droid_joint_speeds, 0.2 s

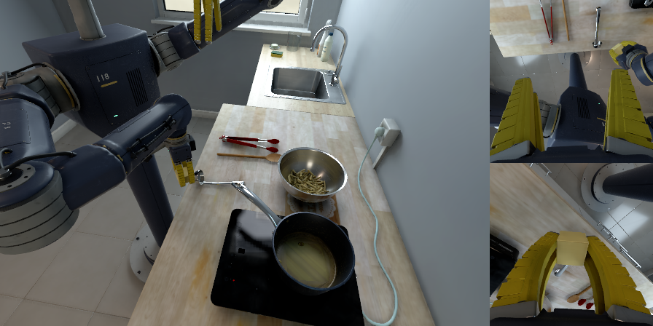R joints 96 24 -97 133 -120 99 -162, 378 -56 122, 0 0 -100, -87 50 0, 37. L joints 123 39 -66 121 -97 142 68, 317 181 478, 0 0 -100, 45 -89 0, 110. Camera 805 -385 675, -38 62 -69, 84 55 4

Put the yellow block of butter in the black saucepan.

[0.08, 0.09, 0.09, -0.13, 0.13, 0.07, 0.09, 0.68, 0.00, 0.00, 0.00, 0.00, 0.00, 0.00, 0.00, 0.00]
